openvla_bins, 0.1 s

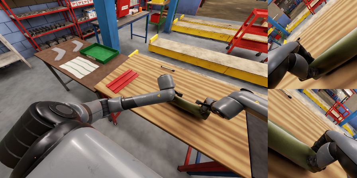R 421 130 605, 1 64 77, 59 -62 51, 2, tips 17 33 124, 24 51 125, 6 51 125, -13 48 121. L 236 31 685, 1 63 77, -59 63 -50, 1, tips 17 -32 124, 24 -50 125, 6 -48 124, -14 -43 57. Base. Camera 622, 0 -65 -76

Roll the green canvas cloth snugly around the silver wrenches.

127 130 128 128 128 128 1 128 128 128 128 128 128 128 128 128 128 128 128 127 130 129 128 128 128 0 128 128 128 128 128 128 128 128 128 128 128 128 128 128 128
